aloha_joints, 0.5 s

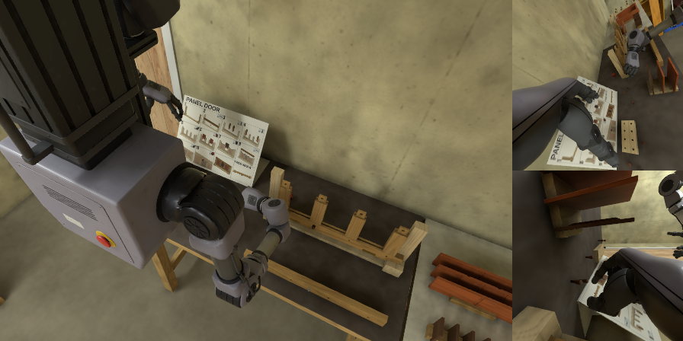R joints -3 7 78 -109 60 31, 454 -101 89, 70 24 -68, -26 96 7, 13, tips 15 27 124, 22 66 126, 5 43 74, -11 40 66, -27 38 60. L joints 22 41 107 -107 96 143, 440 260 374, 0 1 -100, -50 87 1, 96, tips 15 12 123, 26 -105 124, 5 -106 125, -16 -106 122, -40 -102 103. Torso joints 730. Base. Camera -253 -454 1141, 60 29 -74, 46 -89 2
[0.377, 0.714, 1.870, -1.868, 1.680, 2.490, 1.00, 0.015, 0.012, 0.123, 0.026, -0.105, 0.124, 0.005, -0.106, 0.125, -0.016, -0.106, 0.122, -0.040, -0.102, 0.103, -0.060, 0.115, 1.367, -1.909, 1.050, 0.545, 0.13, 0.015, 0.027, 0.124, 0.022, 0.066, 0.126, 0.005, 0.043, 0.074, -0.011, 0.040, 0.066, -0.027, 0.038, 0.060, 0.730, 0.000, 0.000, 0.000]

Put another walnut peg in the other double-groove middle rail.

[0.376, 0.715, 1.870, -1.867, 1.679, 2.491, 1.00, 0.015, 0.012, 0.123, 0.026, -0.105, 0.124, 0.005, -0.106, 0.125, -0.016, -0.106, 0.122, -0.040, -0.102, 0.103, 0.041, 0.014, 1.209, -1.916, 1.000, 0.791, 0.13, 0.015, 0.026, 0.124, 0.022, 0.066, 0.126, 0.005, 0.043, 0.073, -0.012, 0.040, 0.066, -0.027, 0.038, 0.060, 0.730, 0.000, 0.000, 0.000]
